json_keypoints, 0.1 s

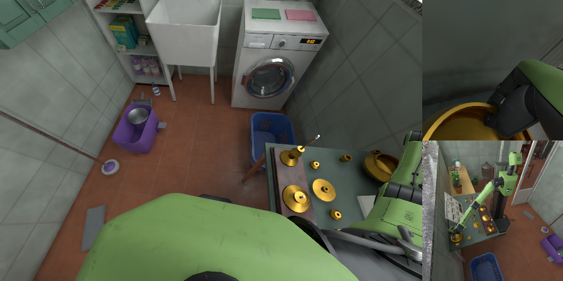R 381 -709 91, 2 -7 -100, -69 -72 4, 0, tips 15 42 123, 21 54 126, 2 52 125, -13 47 121. Base. Camera 115 9 670, 47 9 -88, 18 -98 0
{"arm": {"points": [378.8, -700.4, 210.7, 387.6, -701.6, 90.6, 373.8, -716.1, 91.4], "thumb": [15.4, 41.9, 122.8], "index": [20.7, 54.1, 125.6], "middle": [2.0, 51.6, 124.9], "ring": [-12.8, 47.0, 121.0]}, "base": [0.0, 0.0, 0.000]}

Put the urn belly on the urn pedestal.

{"arm": {"points": [376.3, -697.9, 229.7, 385.1, -701.0, 109.6, 370.5, -714.7, 110.6], "thumb": [19.4, 76.9, 101.8], "index": [18.7, 27.1, 110.6], "middle": [5.3, 38.2, 117.1], "ring": [-10.8, 42.0, 119.0]}}
